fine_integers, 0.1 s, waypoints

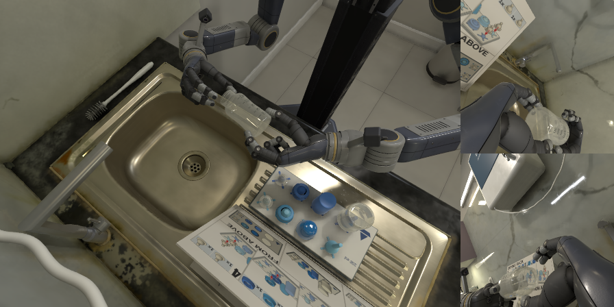R 515 -59 388, 4 100 -7, 85 1 53, 60, tips 15 9 124, 24 84 125, 7 85 125, -9 40 66, -21 40 59. L 520 54 382, -3 -100 7, -95 5 29, 48, tips 15 -13 124, 24 -76 125, 6 -76 125, -10 -42 56, -22 -42 51. Base. Camera 748 197 835, -28 -30 -91, -66 75 -4
51541,-5851,38819,-9615,-16656,-15858,6015,1501,929,12419,2425,8400,12520,682,8488,12545,-948,3983,6601,-2141,3954,5932,52013,5427,38183,12604,-9621,9871,4835,1482,-1290,12443,2355,-7621,12539,607,-7630,12511,-965,-4208,5598,-2204,-4196,5082,0,0,0

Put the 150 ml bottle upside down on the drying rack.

51578,-6455,38866,-9623,-16652,-15867,6015,1515,960,12421,2423,8421,12520,677,8501,12544,-955,4056,6524,-2110,3960,5860,51968,6499,38212,12547,-9678,9807,3421,1595,-3103,12230,2253,-6704,12410,603,-6700,12290,-980,-4152,5662,-2146,-4114,5150,-14,-13,-1
